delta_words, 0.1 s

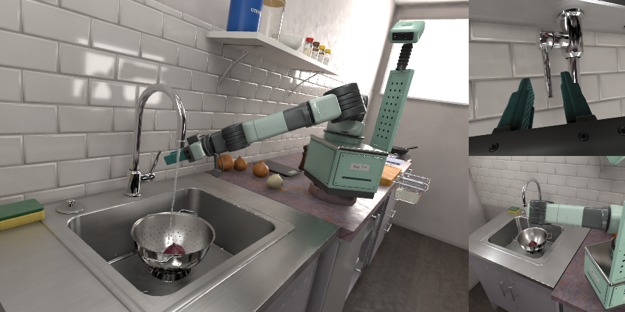R -163 242 869, -85 47 23, -22 10 -97, 36. Camera 547, 4 23 97, 99 -16 0

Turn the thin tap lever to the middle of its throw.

R right 23 up 3 near 6 tipaway 0
